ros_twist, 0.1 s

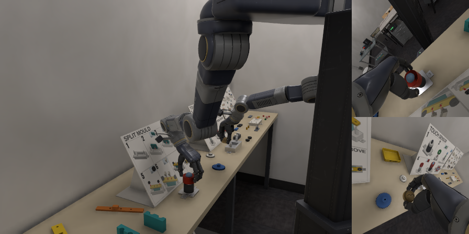R 659 -105 142, 0 0 -100, 100 5 0, 32, tips 15 23 124, 24 69 125, 6 71 125, -10 43 56, -22 42 51. L 452 166 75, 0 0 -100, 82 57 0, 60, tips 15 -9 124, 24 -84 125, 6 -84 125, -10 -41 63, -22 -40 56. Base. Camera -525 510 580, 93 -28 -23, -28 -96 0

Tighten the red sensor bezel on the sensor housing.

right_twist: {linear: {x: 0.000, y: 0.000, z: 0.000}, angular: {x: 0.00, y: 0.00, z: 0.00}}
right_gripper: {position: 0.017}
right_thumb: {thumb_x: 0.000, thumb_y: 0.000, thumb_z: 0.000}
right_index: {index_x: 0.000, index_y: 0.000, index_z: 0.000}
right_middle: {middle_x: 0.000, middle_y: 0.000, middle_z: 0.000}
right_ring: {ring_x: 0.000, ring_y: 0.000, ring_z: 0.000}
right_little: {little_x: 0.000, little_y: 0.000, little_z: 0.000}
left_twist: {linear: {x: -0.006, y: 0.004, z: 0.001}, angular: {x: 0.01, y: 0.00, z: 2.09}}
left_gripper: {position: 0.060}
left_thumb: {thumb_x: 0.000, thumb_y: 0.000, thumb_z: 0.000}
left_index: {index_x: 0.000, index_y: 0.000, index_z: 0.000}
left_middle: {middle_x: 0.000, middle_y: 0.000, middle_z: 0.000}
left_ring: {ring_x: 0.000, ring_y: 0.000, ring_z: 0.000}
left_little: {little_x: 0.000, little_y: 0.000, little_z: 0.000}
cmd_vel: {linear: {x: 0.000, y: 0.000}, angular: {z: 0.00}}
